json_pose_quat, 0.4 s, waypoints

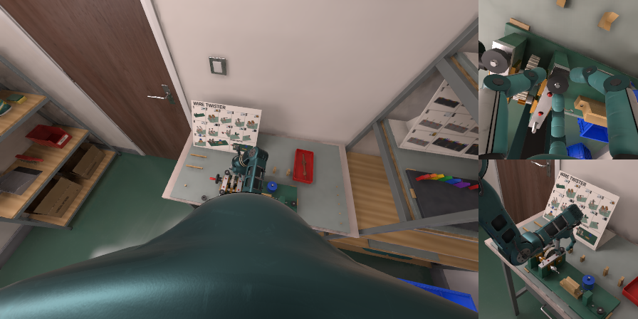R 461 16 124, 1 0 -100, -25 -97 0, 37, tips 0 -27 153, 23 13 152, -23 13 153. Base. Camera 96 4 919, 50 3 -87, 7 -100 0
{"arm": {"position": [0.461, 0.016, 0.124], "rotation": [0.002, 0.992, -0.125, 0.003], "gripper": 0.037, "thumb": [0.000, -0.027, 0.153], "index": [0.023, 0.013, 0.152], "middle": [-0.023, 0.013, 0.153]}, "base": [0.000, 0.000, 0.000]}

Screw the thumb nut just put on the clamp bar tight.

{"arm": {"rotation": [0.000, 0.984, 0.181, 0.002], "middle": [-0.022, 0.013, 0.152]}}
